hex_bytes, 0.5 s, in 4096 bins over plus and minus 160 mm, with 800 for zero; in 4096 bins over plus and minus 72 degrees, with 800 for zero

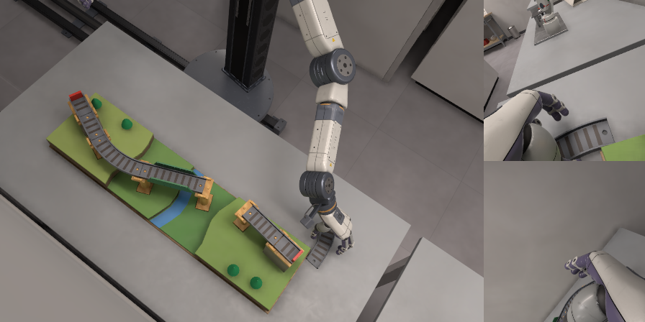R -281 860 849, 40 3 -92, -90 21 -39, 96, tips 15 -12 123, 21 106 124, 4 106 125, -13 107 122, -28 104 102. L 345 1230 305, -10 97 -23, -89 2 46, 66, tips 15 -6 124, 24 -87 126, 6 -88 125, -10 -40 66, -22 -39 60. Base. Camera 2033, 7 91 41, 100 -8 0

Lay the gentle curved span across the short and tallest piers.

80080080080080080000080080080080080080080080080080080080080080080079C81094680B7FD8026C580179E8008008377FF80083A8008017F4805800800800800800800
